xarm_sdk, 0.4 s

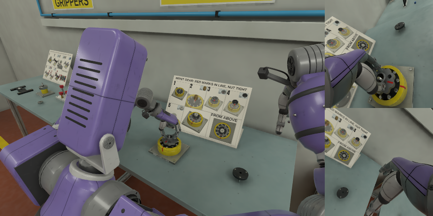R 527 -339 1170, 0 0 -100, 100 0 0, 96, tips 15 -12 123, 21 106 124, 4 106 125, -13 107 122. L 529 60 943, 0 0 -100, -66 75 0, 24, tips 15 -28 124, 24 -67 125, 6 -66 125, -10 -43 56. Base. Camera -48 -334 1463, 71 53 -47, 59 -81 -2
right.set_servo_cartesian([526.8, -339.5, 1170.1, -180.0, 0.0, 90.0])
right.set_gripper_position(850)
right.move_thumb(15.0, -12.0, 123.1)
right.move_index(21.1, 105.7, 124.2)
right.move_middle(4.0, 106.3, 125.3)
right.move_ring(-12.5, 106.7, 121.6)
left.set_servo_cartesian([528.5, 59.9, 943.2, 179.9, 0.1, -138.5])
left.set_gripper_position(214)
left.move_thumb(15.4, -27.6, 123.6)
left.move_index(23.8, -67.0, 125.0)
left.move_middle(5.9, -66.4, 124.8)
left.move_ring(-10.3, -42.9, 56.1)
base.move(0.0, 0.0, 0.0)

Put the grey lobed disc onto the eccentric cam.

right.set_servo_cartesian([526.6, -339.6, 1169.9, -180.0, 0.0, 90.0])
right.move_thumb(14.9, -12.0, 123.1)
left.set_servo_cartesian([528.8, 59.4, 935.5, 180.0, 0.1, -138.6])
left.set_gripper_position(86)
left.move_thumb(16.5, -45.2, 118.4)
left.move_index(22.7, -57.7, 122.6)
left.move_middle(5.6, -58.3, 121.5)
left.move_ring(-10.3, -43.0, 56.1)
base.move(-0.1, 0.2, 0.0)
